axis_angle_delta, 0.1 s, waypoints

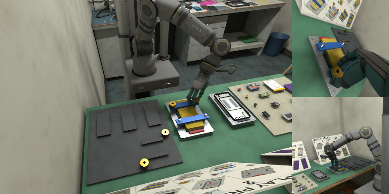R 456 138 859, 0 0 -100, 44 -90 0, 36, tips 12 15 104, 18 64 105, 3 62 105. Base. Camera 921 -167 1337, -74 14 -66, 22 97 -4

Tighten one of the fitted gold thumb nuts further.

position: 0.2 -0.9 1.8; rotation: -0.02 0.00 1.00 3.5; gripper: 3.6; thumb: 0.0 0.1 0.0; index: 0.0 -0.1 0.0; middle: 0.0 0.0 0.0
base: 0.0 -0.1 0.0
